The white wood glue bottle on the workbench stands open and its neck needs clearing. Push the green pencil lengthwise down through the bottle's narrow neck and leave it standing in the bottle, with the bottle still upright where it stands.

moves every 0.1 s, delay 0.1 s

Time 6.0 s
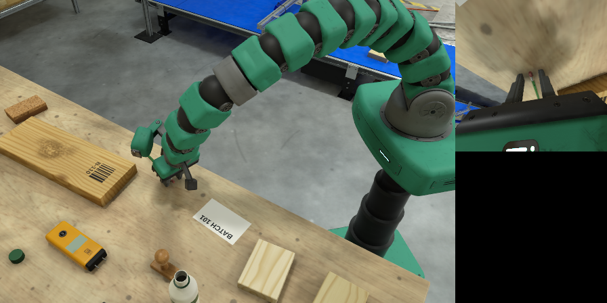C545 R462697418479594526423500436030e522595411

hold
hold
R501498500
hold
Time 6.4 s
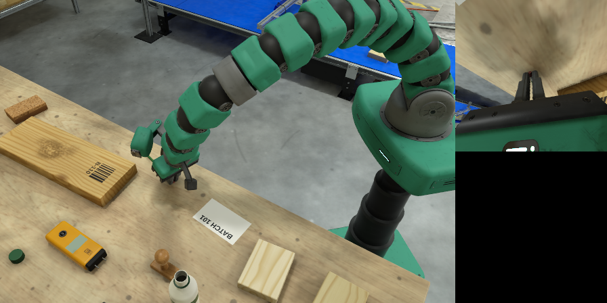C545 R462697418479594526423500436007e521595411

hold
hold
R500488500
R500477500499500500500
R501463499496502499500
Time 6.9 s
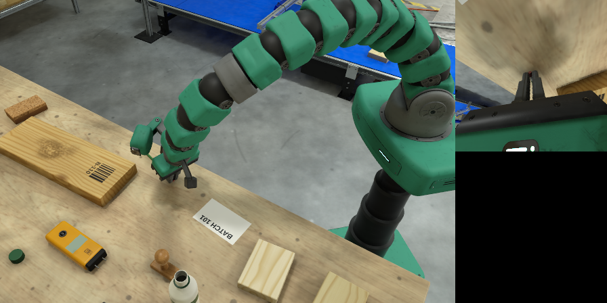C545 R462695418478594525424500436007e522594411

R502452498493504498500
R503446493489506498500
R504447487485508497500
R503450480483509496500
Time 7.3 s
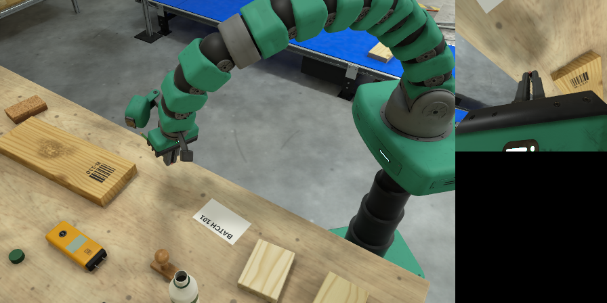C545 R463674415481597514419493442007e525579414

R504450475483509496500
R506453470483509497500
R507456466482509497500
R509458462482509496500
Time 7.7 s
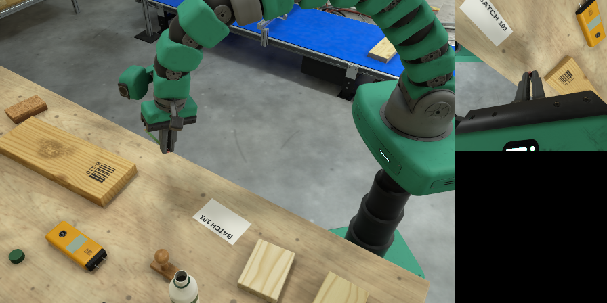C545 R465655404486599491412483456007e527565420

R509459459482509496500
R509461457482508497500
R509463456482508497500
R510466454482509497500
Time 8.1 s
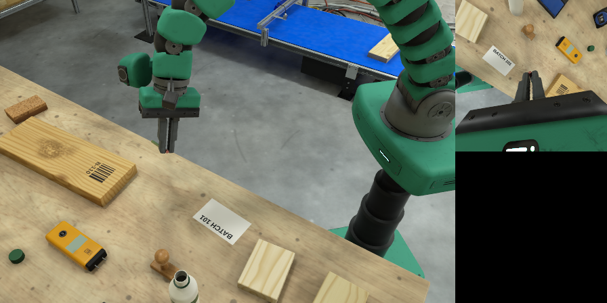C545 R468638386487594468406478473007e531556422

R510469453482509496500
R510471453482508496500
R509473454482508497500
R509475454483509498500
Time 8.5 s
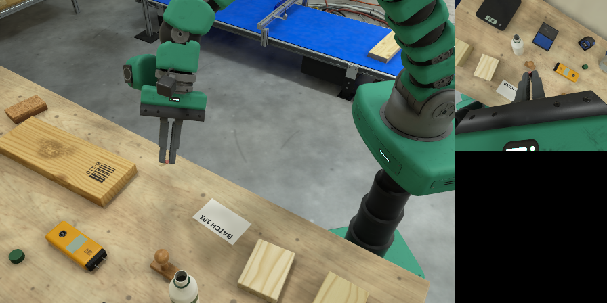C545 R472627368487585449403478489007e535552421

R509477456483509498500
R509481459483509498500
R508485462482509497500
R507487465482509497500
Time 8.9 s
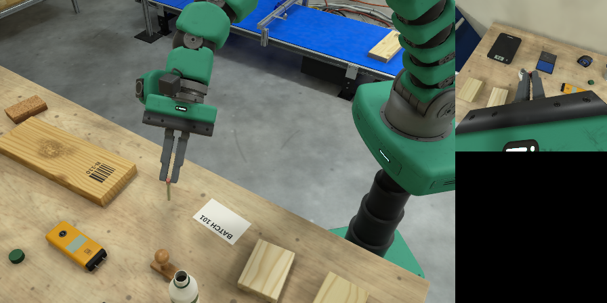C545 R476618347481568429402482510007e539551418

R506490469483509497500
R505492474483509498500
R504492479484509498500
R504495486486508498500
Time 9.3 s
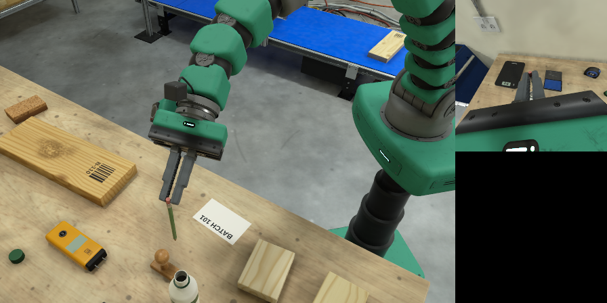C545 R478614334473548417404491526007e540554419

R503496491488506498500
R501497496490505499500
R501498498494503499500
R501499500497502499500
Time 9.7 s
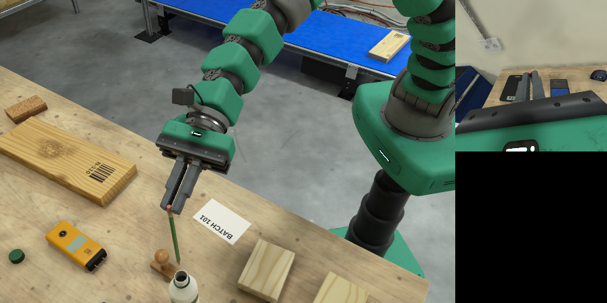C545 R479613330467535412406499535007e540562425

R501499500499501500500
hold
hold
hold
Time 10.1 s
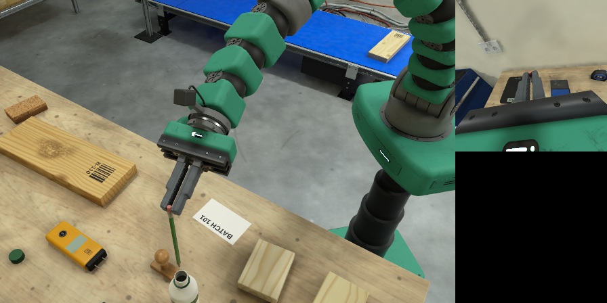C545 R479613330465533412407500537007e540564426

hold
R501503499
R502508497
R502512496
R501514497
R501515499
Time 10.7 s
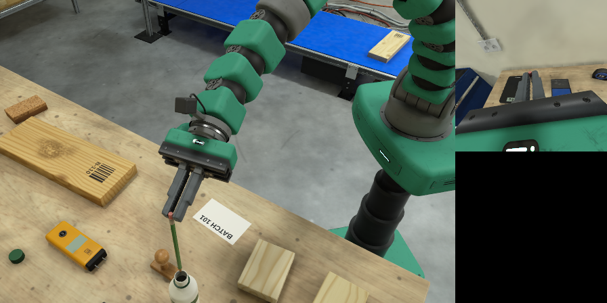C545 R479617329466533412407500536007e539567426

R501516500
R501519501
R500525501
R500533500
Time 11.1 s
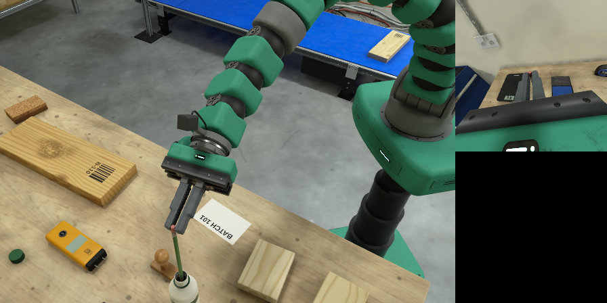C545 R479625329466533412407500536007e537574426

R501539501
R501543501
R501542501
R500536500e489517491
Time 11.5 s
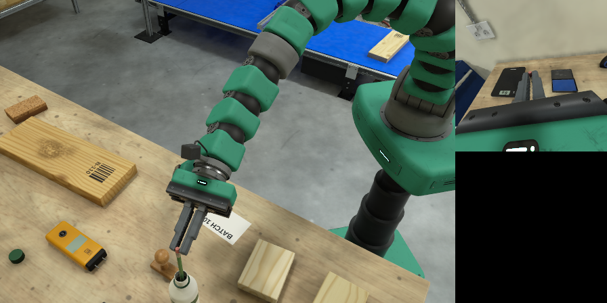C545 R480642329466533412407500536007e534588426

R500528501
R501521501
R501510501e493501495
R501502501
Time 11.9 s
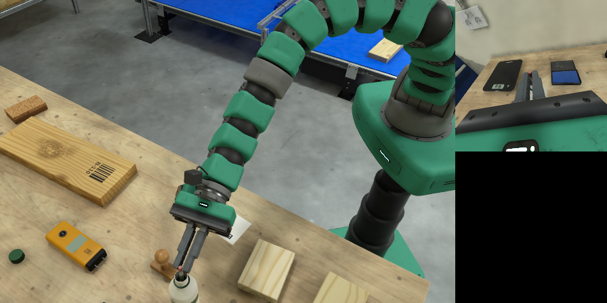C545 R479656329466533412407500536007e531596424

hold
hold
hold
R500499500500500500500
hold
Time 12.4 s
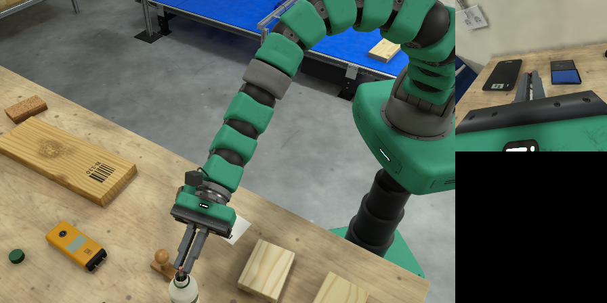C545 R479656329465532412407500537007e530595423

hold
hold
R500499500500500500500
hold
hold
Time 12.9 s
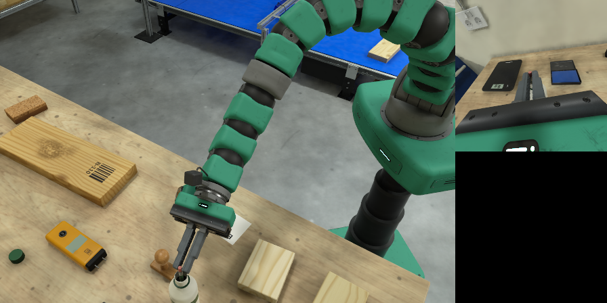C545 R479656329465531412407500537007e530595423

hold
hold
R501499500500500500523
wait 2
R501498499
hold
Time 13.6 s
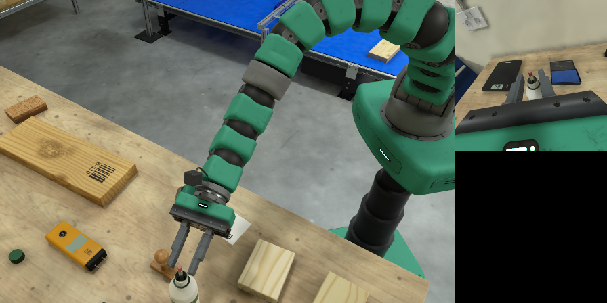C545 R479656330465531412407501537030e530596423

hold
R503497503501500500511
R506494509502500500500
R509485518502500500519
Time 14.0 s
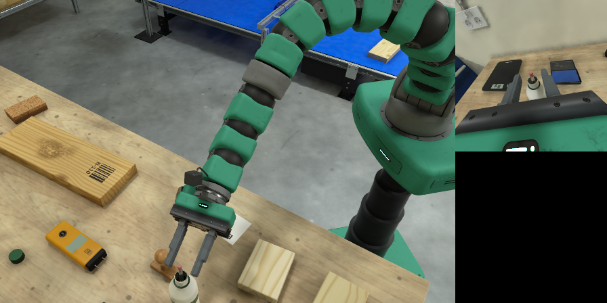C545 R479656329465532412407500537041e530595424

R510475528
R512470531500499500500
R511470527
R507474520
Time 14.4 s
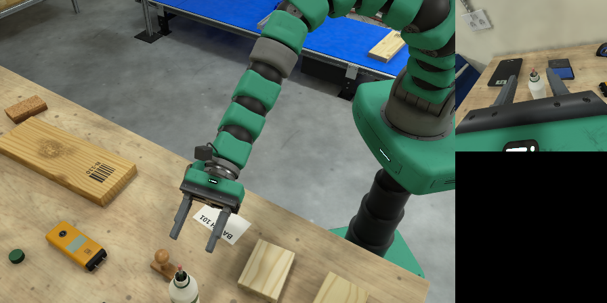C545 R484648340465533413407500537060e534589437

R506483513500499499500
R503490507
R500494504
hold
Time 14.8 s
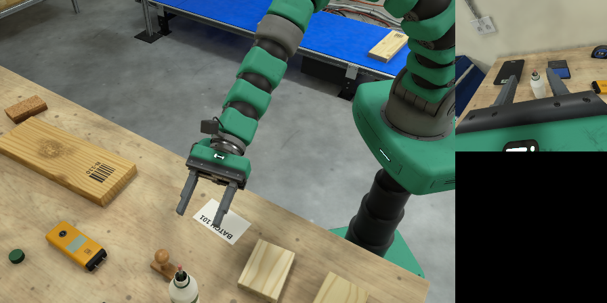C545 R486640346465533412407500537060e536582444

hold
hold
hold
hold
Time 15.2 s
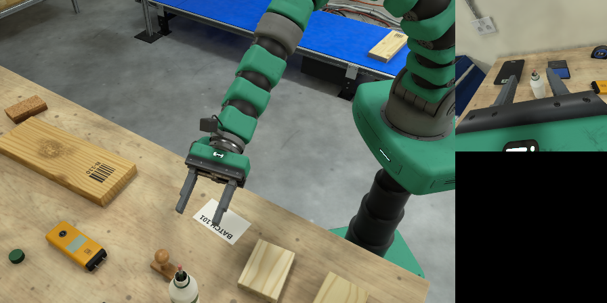C545 R486640346466533412407500537060e536582444

hold
hold
hold
hold
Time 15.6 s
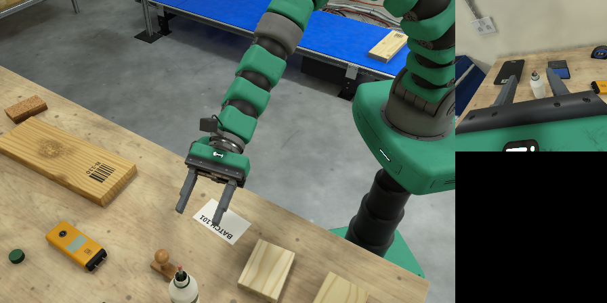C545 R486640346466533412407500537060e536581444

hold
hold
hold
hold
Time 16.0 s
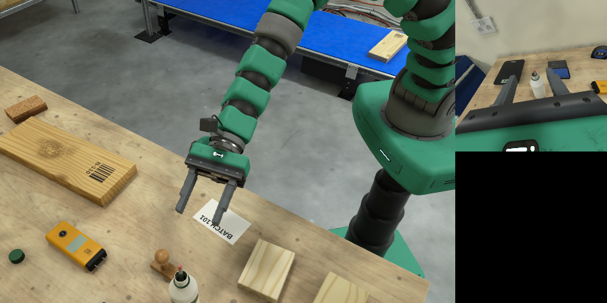C545 R486640346466533412407500537060e536581444

done
